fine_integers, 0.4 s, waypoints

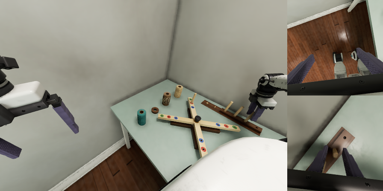R 140 -837 81, -19 -15 -97, -64 77 0, 44. L 399 131 297, 0 0 -100, 0 -100 0, 128. Base. Head -30 39. Camera 144 -42 569, 67 -39 -63, -50 -87 0
13985,-83668,8125,9903,-27362,1160,4380,39868,13082,29667,31408,2,-5,12800,0,0,0,-5211,6839

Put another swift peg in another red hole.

13976,-83687,8150,9903,-27360,1168,545,39846,13062,29624,31406,3,-5,12800,22,10,-1,-5205,6839
